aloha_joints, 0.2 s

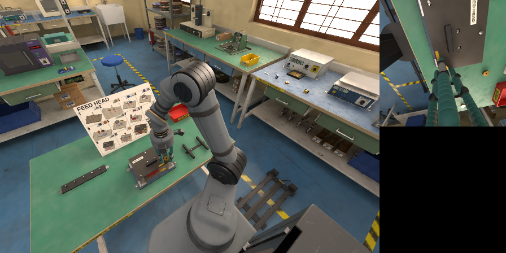R joints 57 -77 22 126 -9 37 -111, 419 -30 83, 0 0 -100, 85 53 0, 35. Torso joints 727. Base. Camera 5 122 762, 56 -40 -72, -58 -81 0
[0.997, -1.350, 0.381, 2.205, -0.158, 0.645, -1.944, 0.27, 0.727, 0.000, 0.000, 0.000]

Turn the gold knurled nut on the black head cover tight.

[0.988, -1.340, 0.378, 2.209, -0.159, 0.645, -2.459, 0.27, 0.727, 0.000, 0.000, 0.000]
